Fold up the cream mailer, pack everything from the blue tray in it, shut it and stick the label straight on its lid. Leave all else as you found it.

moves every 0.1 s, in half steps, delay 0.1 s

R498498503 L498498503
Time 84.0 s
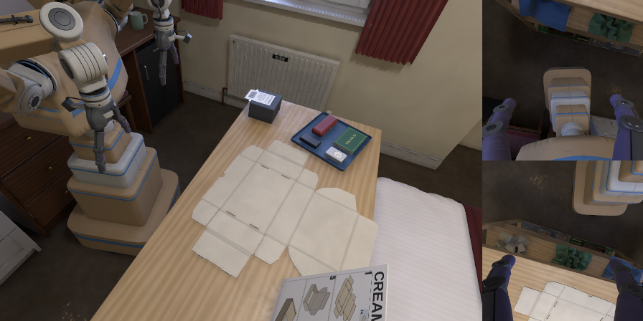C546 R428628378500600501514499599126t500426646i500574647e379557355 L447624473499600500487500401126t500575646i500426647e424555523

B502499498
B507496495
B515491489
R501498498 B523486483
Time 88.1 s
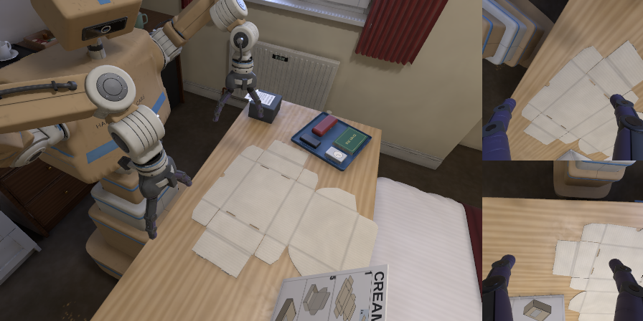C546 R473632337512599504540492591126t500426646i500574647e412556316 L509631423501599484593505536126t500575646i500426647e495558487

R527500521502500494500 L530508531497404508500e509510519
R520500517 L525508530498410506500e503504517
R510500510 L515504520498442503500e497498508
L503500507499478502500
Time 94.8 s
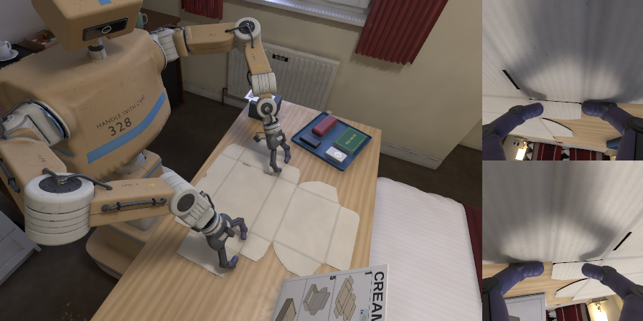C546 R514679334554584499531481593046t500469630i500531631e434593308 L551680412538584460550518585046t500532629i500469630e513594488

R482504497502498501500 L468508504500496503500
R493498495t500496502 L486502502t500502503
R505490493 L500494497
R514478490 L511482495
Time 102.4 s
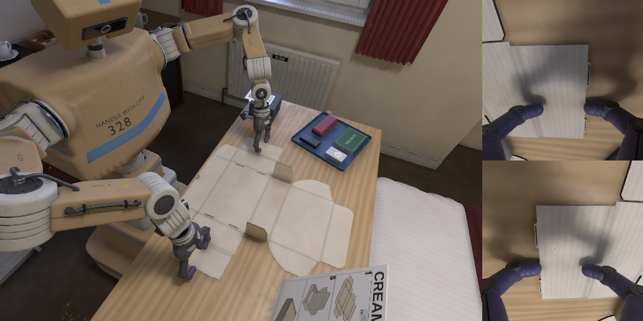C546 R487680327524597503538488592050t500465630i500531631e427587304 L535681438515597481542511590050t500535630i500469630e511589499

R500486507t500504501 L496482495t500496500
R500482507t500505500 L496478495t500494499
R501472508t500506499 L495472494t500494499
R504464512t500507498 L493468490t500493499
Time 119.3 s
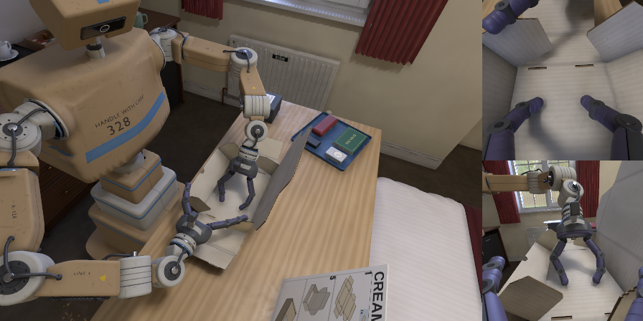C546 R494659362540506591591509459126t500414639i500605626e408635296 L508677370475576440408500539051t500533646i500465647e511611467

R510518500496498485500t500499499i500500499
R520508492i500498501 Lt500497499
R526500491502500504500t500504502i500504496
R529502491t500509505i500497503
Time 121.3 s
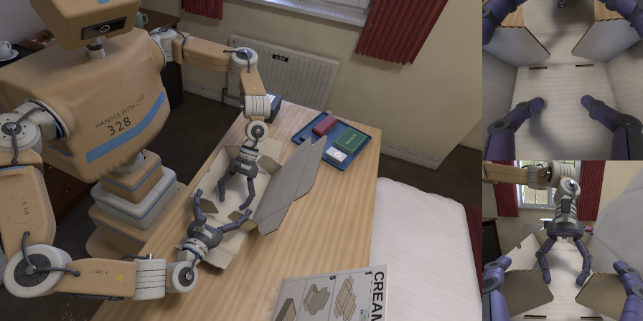C546 R501660359540505592592500460126t500419642i500579643e415635299 L508677370475576440408500539051t500534646i500466647e511611467

Rt500496498i500503499
Ri500503499 Lt500499500
Rt500498499i500503498 Li500501500
Ri500502499
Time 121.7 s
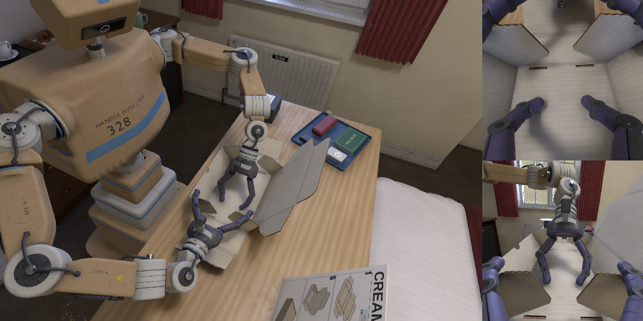C546 R501660359540505592592500460126t500414639i500584640e415635299 L508677370475576440408500539051t500534646i500466647e511611467

Ri500501499
Ri500501500
hold
Ri500499501
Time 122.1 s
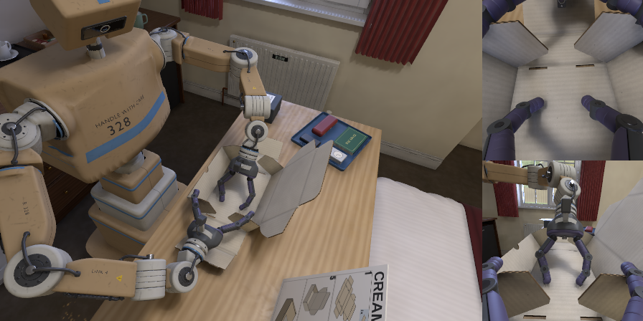C546 R501660359540505592592499460126t500413638i500587638e415635299 L508677370475576440408500539051t500534646i500466647e511611467

hold
Rt500509505i500490506
R496508499t500527509i500485507
R496510495t500530509i500481509
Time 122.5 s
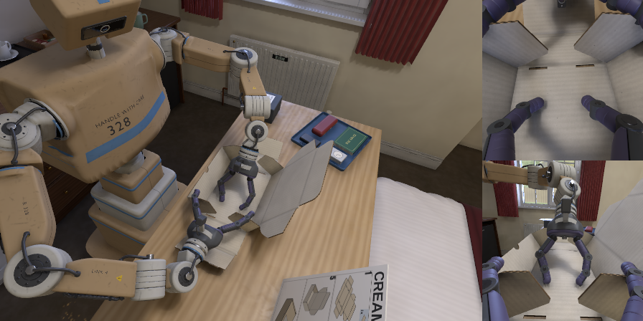C546 R501660359540505592592499460126t500421642i500582642e415635299 L508677370475576440408500539051t500534646i500466646e511611467

R496510492i500483507
R496510492t500512502 Lt500499500
R495512494
R496512495
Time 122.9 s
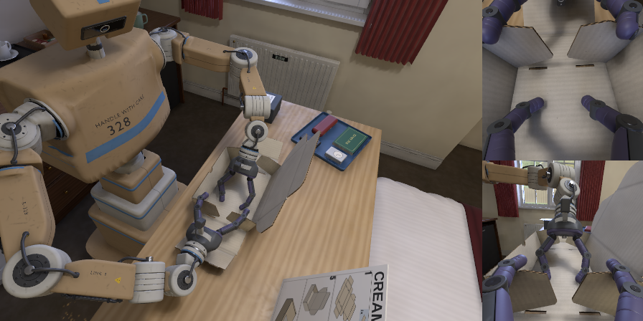C546 R501660357540505592592500460109t500443647i500568648e415635299 L508677370475576440408500539051t500534646i500466646e511611467

R497514498t500505500i500494502 Li500500501
R498514499t500505500i500493502
Rt500506500i500493503
R499514502t500506500i500493503
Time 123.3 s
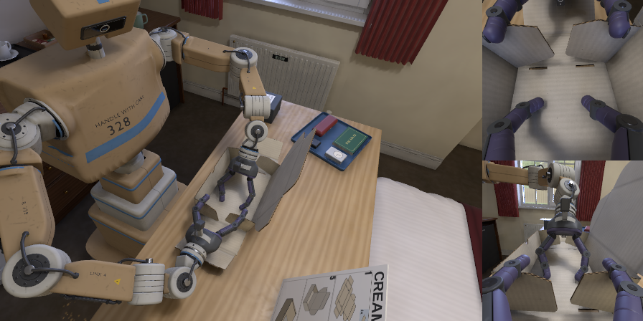C546 R501661357540505592592499460100t500447647i500563649e415635299 L508677370475576440408501539051t500534646i500466647e511611467

R497514500
R497514498
hold
R498514499t500503500i500497500 Lt500500501
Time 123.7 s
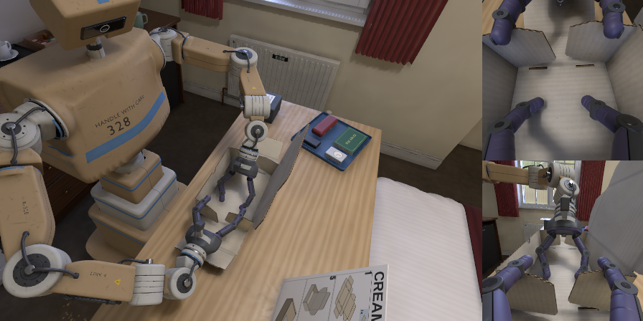C546 R501661356540505592592499460092t500450647i500558652e415635299 L508677370475576440408501539051t500534646i500466647e511611467

hold
hold
Rt500504499i500498499
hold
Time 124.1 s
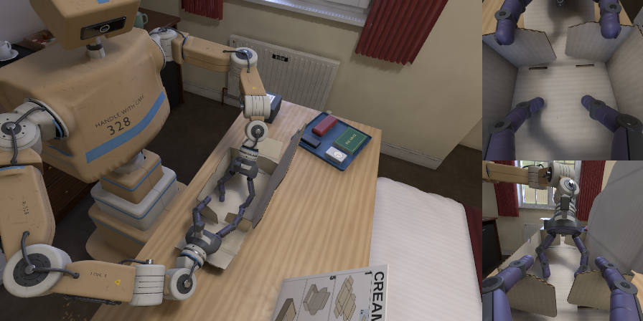C546 R501661356540505592592499460087t500452647i500555652e415635299 L508677370475576440408500539051t500534646i500466647e511611466

hold
Rt500504500i500498499
L498512506t500504500i500495500
R494514501t500505500i500498499 L496486509502504497500t500509500i500491500
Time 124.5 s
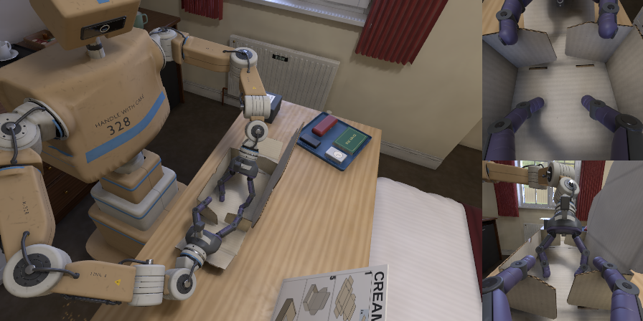C546 R501661356540505592592499460079t500455646i500550651e415635299 L508677370475576440408500539051t500534646i500466647e511611466

R493516503t500506500i500498499 L494454515500510493500t500510500i500489500
L493420517497516490500i500493500
Rt500505499i500496498 L494410525496518488500t500501500i500499500
Ri500495498 L501412537494530481500t500498500
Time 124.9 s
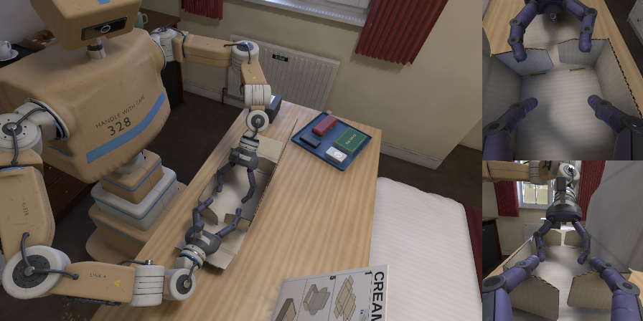C546 R500662356540505592592499460069t500460646i500546650e414635299 L507664374474577442412507547070t500543646i500457647e512602470

R496512502t500502500i500494498 L510422556490546473500i500502500
Rt500498500i500497498 L520446573487566464500e499442543
Rt500495500 L527474583484576457500e496450544
Rt500494500i500501499 L531488591480584452500e494454547
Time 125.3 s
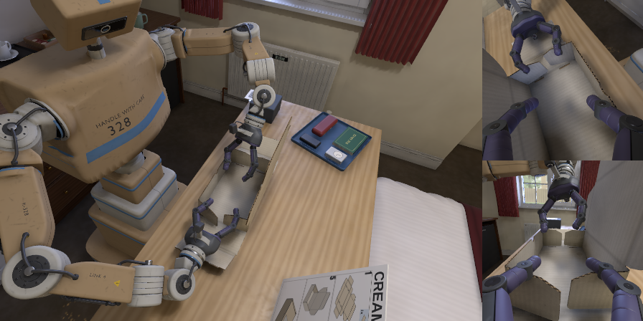C546 R500662356540505592592500460063t500461646i500540647e414635299 L511653387471579446444531576066t500541646i500459647e512591480

Rt500495500i500503499 L531494595481584450500
Rt500495501i500504500 L531492595483584451500
Ri500504500 L531490591483584451500
Rt500497500i500504500 L531492588483584451500
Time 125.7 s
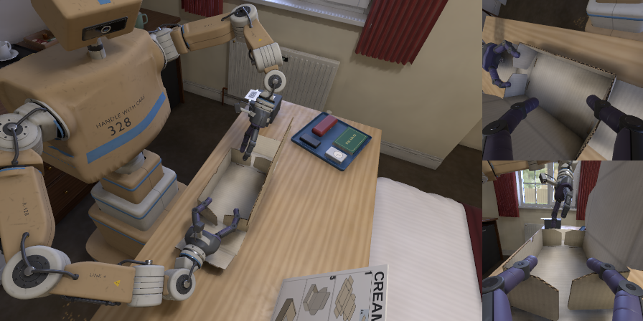C546 R500662356539505592592500461070t500456646i500542647e414635299 L516652406469583453509552585066t500541646i500459647e510582490

Rt500498500 L530494590481584450500
Ri500503500 L531496588481584450500
Rt500498500 L534498583483584448500e487480532
L537504575484582450500e495498528
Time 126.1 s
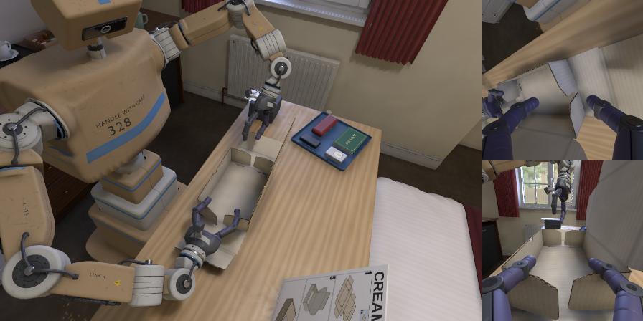C546 R500662356539505592592500461073t500455646i500544647e414635299 L523651425474587459571547553066t500541646i500459647e506576499

Ri500502500 L546512574483584448500e499512529
L556522566483584451500e504520522
L563532559483584448500e510530514
L566536549483580451500e513534506
